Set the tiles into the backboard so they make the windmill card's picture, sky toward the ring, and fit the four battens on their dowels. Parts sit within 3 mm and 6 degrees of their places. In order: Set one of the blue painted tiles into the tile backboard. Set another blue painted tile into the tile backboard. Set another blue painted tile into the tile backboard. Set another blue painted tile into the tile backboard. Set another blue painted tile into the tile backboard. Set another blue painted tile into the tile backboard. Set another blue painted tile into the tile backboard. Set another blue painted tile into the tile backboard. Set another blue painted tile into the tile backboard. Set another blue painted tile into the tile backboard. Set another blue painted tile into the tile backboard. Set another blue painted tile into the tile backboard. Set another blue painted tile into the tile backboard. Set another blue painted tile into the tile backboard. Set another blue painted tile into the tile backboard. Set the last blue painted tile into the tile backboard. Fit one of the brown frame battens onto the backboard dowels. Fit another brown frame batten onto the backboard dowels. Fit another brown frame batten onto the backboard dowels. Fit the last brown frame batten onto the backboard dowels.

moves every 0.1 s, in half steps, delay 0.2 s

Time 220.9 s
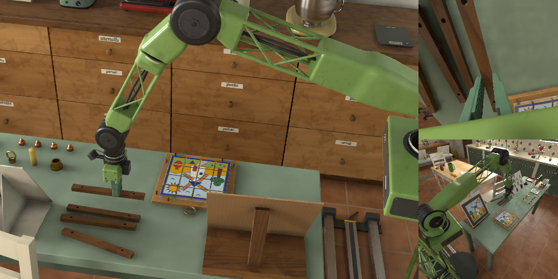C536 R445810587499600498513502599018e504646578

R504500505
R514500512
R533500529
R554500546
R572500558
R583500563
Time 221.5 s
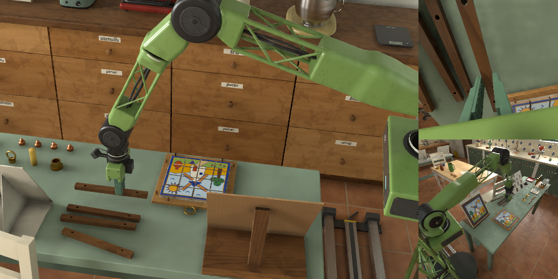C536 R450810591499600498513502599018e506644583

R587502568
R587504568
R587502568
R584500568
R585498571
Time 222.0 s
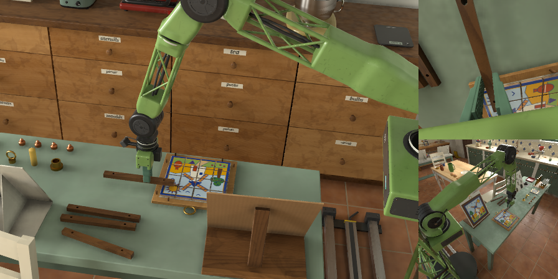C536 R473810609499600498513502599018e512637599

R586500572
R588498571
R589498569
R589500569
R584502568
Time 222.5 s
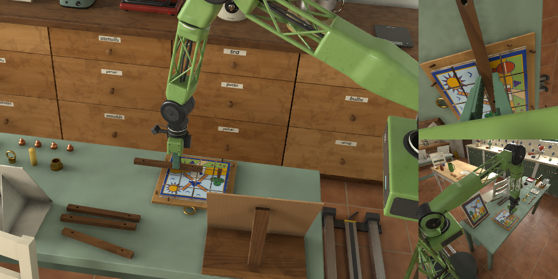C536 R496810628499600498513502599018e522633619

R576504563
R565506551
R543504533
R522502517500498500500
R508502506
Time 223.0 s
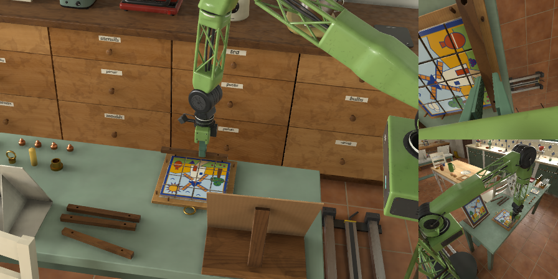C536 R516811644499600498513502599018e531632636

R502504501
hold
R500502500
hold
hold
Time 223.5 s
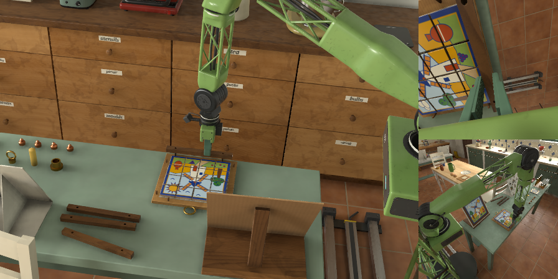C536 R518812645499600498512502599018e531633637

hold
R498502499
R500506500
R500508500
R500508500
R498508499
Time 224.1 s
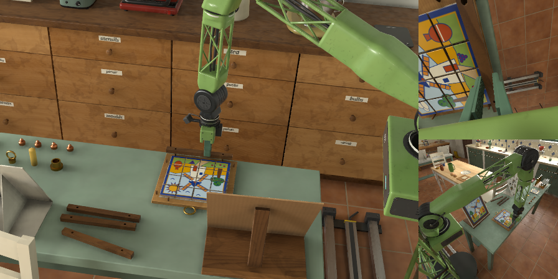C536 R518813645499600498512502599018e531634637

R498510499
R500514500
R499514502
R497510501
R498506499
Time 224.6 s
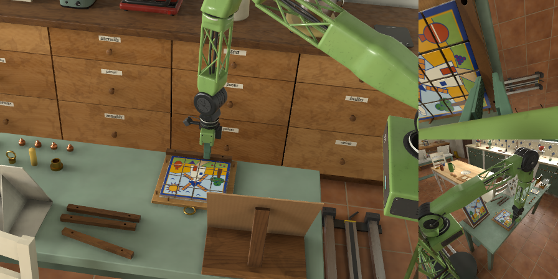C536 R517816645499600498512502599018e530637638

hold
R500502500
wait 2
R500500500500500500515
R500500500500500500506
R500498500
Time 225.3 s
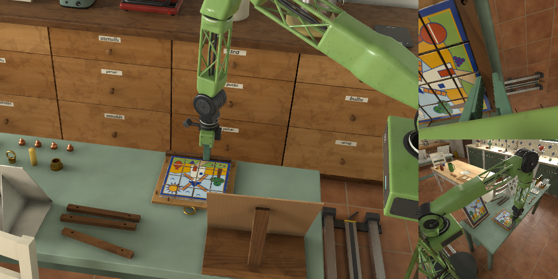C536 R517817645499600498512502599018e530638638

hold
hold
hold
R500496500
R500488500
R496480495
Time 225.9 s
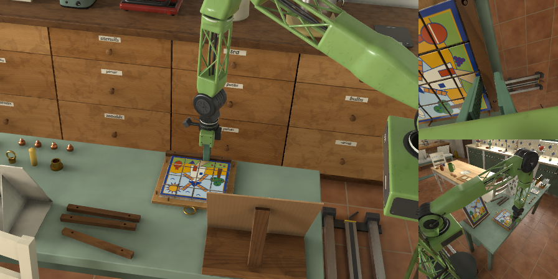C536 R517816645499600498512502599024e530637638

R488478485500502500508
R471484461
R451490436500504500500
R437496414500506500500
R429500404500508500500
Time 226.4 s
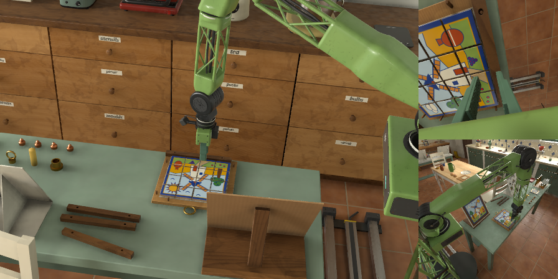C536 R511812637499600498514502599032e527633629

R427500401500508500500
R427500401500506500500
R430500400500506500500
R432500400500508500500
R431500398500508500500
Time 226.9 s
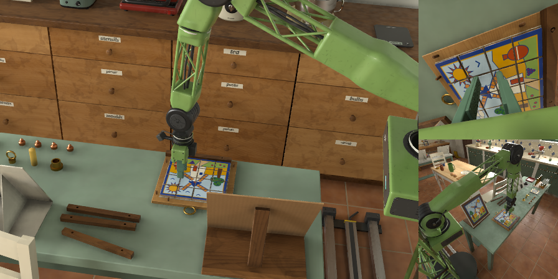C536 R492812611499600498521502598032e515634603

R431502398500506500500
R430504400499506502500
R430502400499506502500
R430500400500508500500
R430498400500508500500
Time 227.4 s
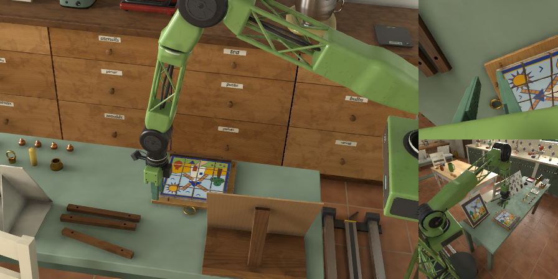C536 R473812584499600498527502596032e507637578

R429500402499506502500
R429500402499506502500
R429504402500508500500
R430504403500508500500
R436504412499506502500
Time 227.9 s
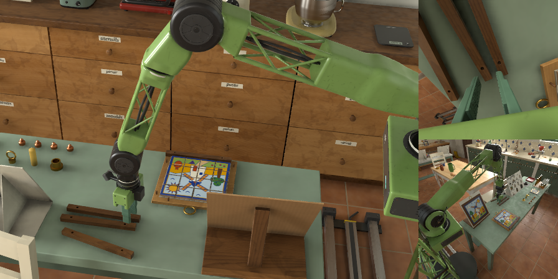C536 R454812557499600499534502594032e503643556

R446502426499504502500
R466502451
R482502473500502500500
R494500491
R498502499
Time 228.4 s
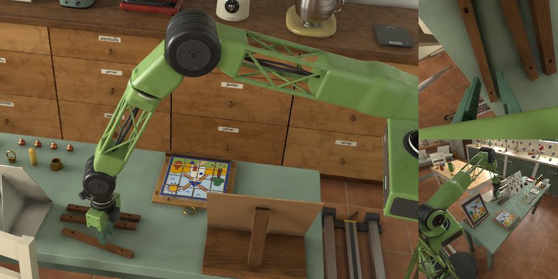C536 R442813540499600499538502593032e501650543

R500504500
hold
hold
hold
R500510500
R501520498
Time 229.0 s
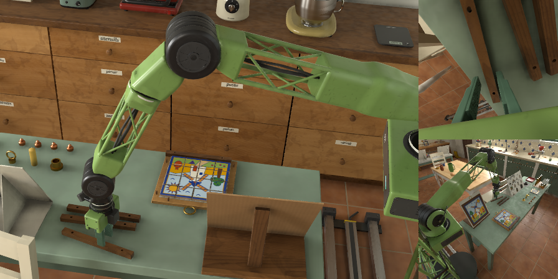C536 R442814539499600499538502593032e501650543

R501528498
R500528500
R500520500
R500508500
R500500500
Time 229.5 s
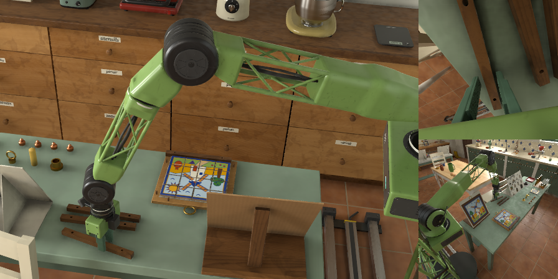C536 R442820539499600499538502593032e500655543

R500500500500500500477
hold
hold
hold
hold
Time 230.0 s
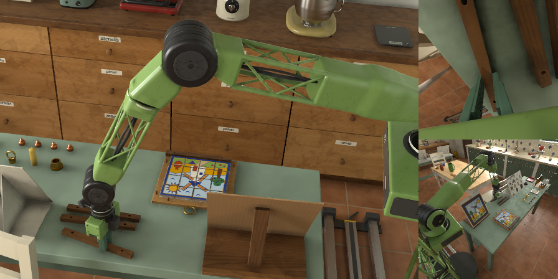C536 R442820539499600498538502593019e500655543

hold
R500498500
R500488500
R497476501
R497464501
R500458500
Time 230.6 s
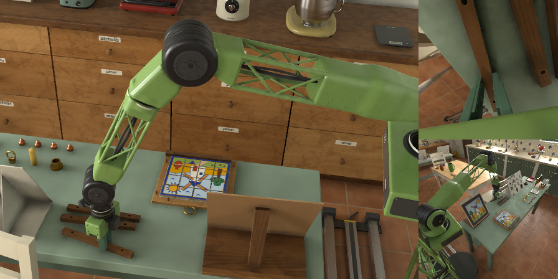C536 R442818539499600498538502593018e500653543

R500466500
R500476500
hold
R502498501
hold
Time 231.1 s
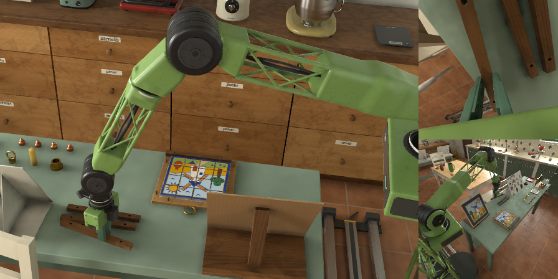C536 R441810539499600498538502593018e502647543

R500500500
hold
R504500505500504500500
R509500516500508500500
R519500539499520502500
R531498562499532502500
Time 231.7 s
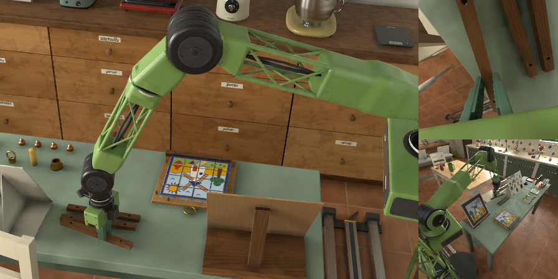C536 R442810540499600499540502592018e502646544

R542498581500542500500
R546498593501548498500
R548498597500552500500
R550498598500552500500
R548498597501550498500
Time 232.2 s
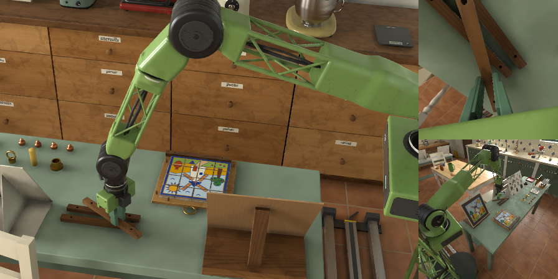C536 R452810560498600499569502572018e504641560

R548500597501550498500
R548500597500552500500
R548500597500552500500
R548500597500550500500
R550502594500550500500
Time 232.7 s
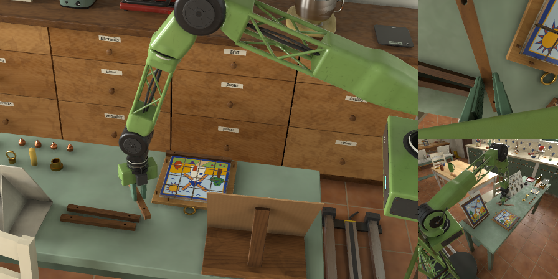C536 R465810586498600500595502531018e508637582

R544504585501546498500
R534508575501538498500
R522508551501524498500
R512504525500512500500
R506502506
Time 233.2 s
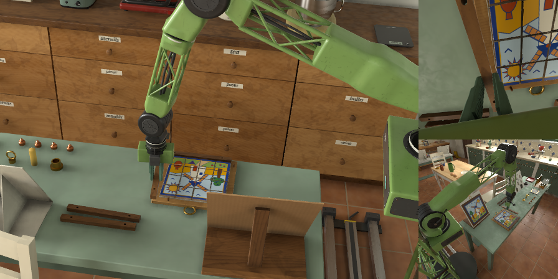C536 R476811609498600501600502491018e512637599

R503504502
R502504501
hold
hold
hold
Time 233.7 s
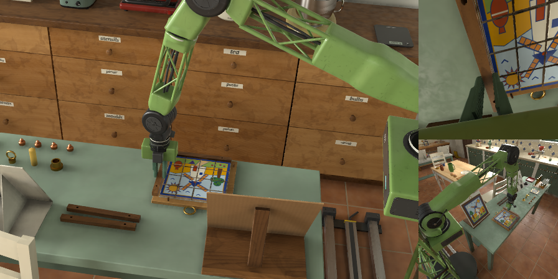C536 R477812611498600501599502488018e512638601

R498502499500502500500
R498502499500504500500
R500504500
R500504500502498501500
R500506500
R500508500500498500500
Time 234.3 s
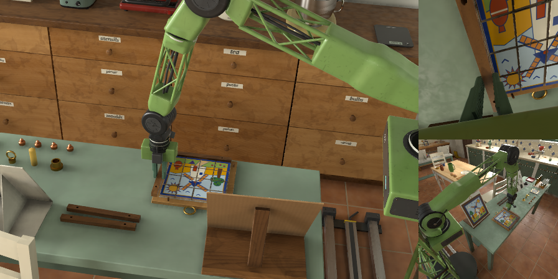C536 R477812611498600501599502486018e512638600

R500510500
R500510500
R498512499
R497512501
R497510501
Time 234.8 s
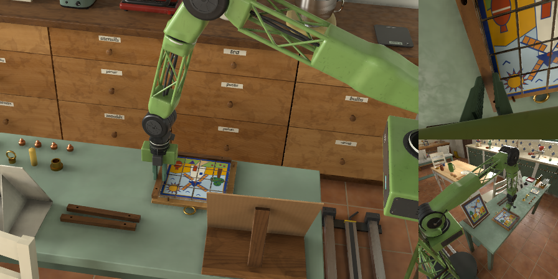C536 R477815611498600501599502488018e511641601

R500508500
hold
hold
hold
R500500500500500500515
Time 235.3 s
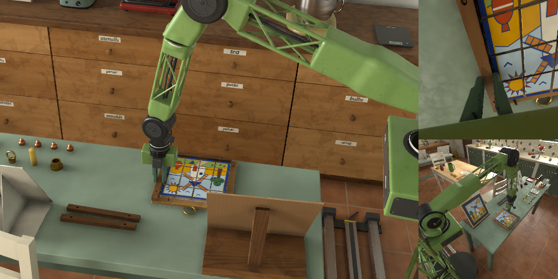C536 R477817611498600501599502487018e511642601

R500500500500500500506
R500498500
hold
hold
hold
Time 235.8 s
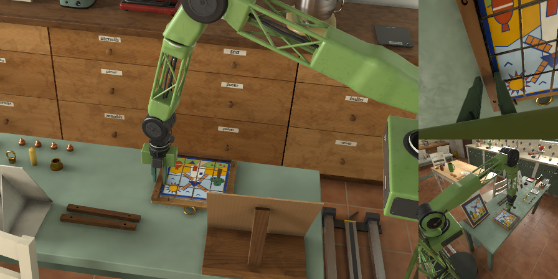C536 R477817611498600501599502488024e511642601

R500494500
R498488499
R494482494500494500500
R488480485500486500508
R473482465500466500500
R454488443500444500500
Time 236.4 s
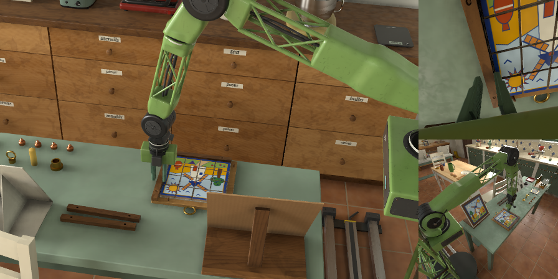C536 R475813610498600501600502492028e511639599

R438498420500428500500
R430502410500418500500
R428502406500414500500
R427500408500412500500
R427502408500412500500
